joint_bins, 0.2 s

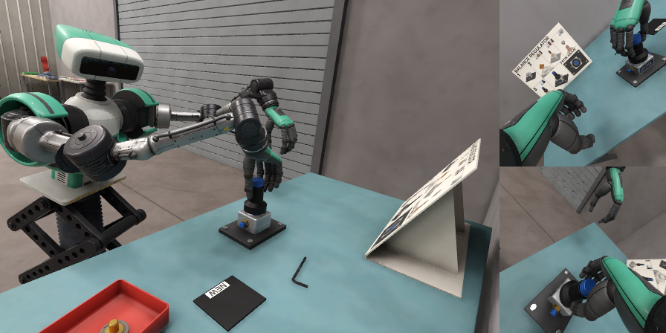R joints 100 17 -54 44 92 -90 -54, 672 -97 117, 0 0 -100, 17 99 0, 49, tips 15 15 124, 21 79 126, 4 79 125, -13 79 121, -28 81 109. L joints 98 39 -55 79 73 -82 7, 660 175 163, 0 0 -100, -88 47 0, 45, tips 15 -17 125, 21 -76 126, 4 -76 125, -12 -76 122, -28 -79 109. Torso joints 155. Camera 849 -761 399, -27 91 -31, 95 31 7

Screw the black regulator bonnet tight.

127 129 128 130 128 128 129 120 128 131 128 128 126 128 128 125 128 128 125 128 129 126 128 128 128 128 128 128 128 128 119 128 128 128 128 128 128 128 128 128 128 128 128 128 128 128 128
